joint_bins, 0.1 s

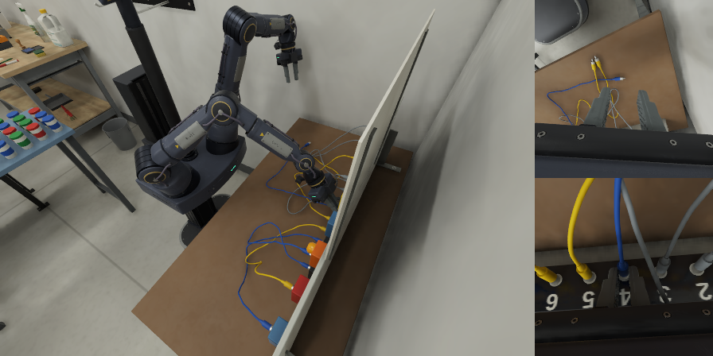R joints -50 73 -38 71 -11 19 47, 661 69 888, 64 -1 -77, 1 100 0, 12. L joints -30 23 -119 96 -146 -83 58, 235 518 1083, 25 -14 -96, 50 86 0, 34. Torso joints 513. Base. Camera 753 -469 1652, -39 53 -76, 85 53 -6

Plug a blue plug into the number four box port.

128 128 128 128 128 128 128 0 128 128 128 128 128 128 128 80 128 128 128 128
